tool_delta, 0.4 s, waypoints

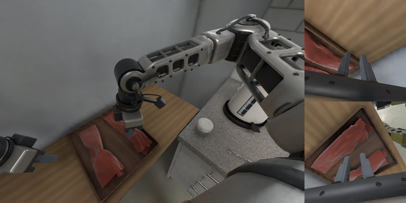R -77 343 206, -14 99 -5, 33 -1 -94, 23. L -324 369 125, 7 96 27, -97 0 24, 23. Base. Head -22 45. Camera 446, 0 71 71, 100 0 0

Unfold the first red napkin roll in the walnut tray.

R512547500495506447500 L493504495490497469500 B500500500 E500500
